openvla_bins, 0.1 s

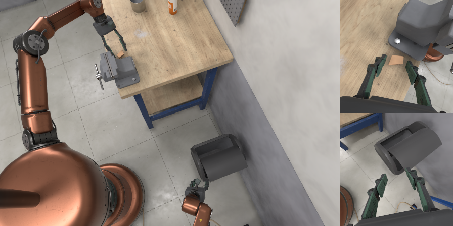R 178 403 1331, 31 -12 94, 95 -4 -32, 60. L -283 -344 1268, 32 67 67, -82 55 -16, 63. Camera 2000, -4 -32 -95

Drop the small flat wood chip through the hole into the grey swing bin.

128 128 128 128 128 128 110 128 128 128 128 128 128 97
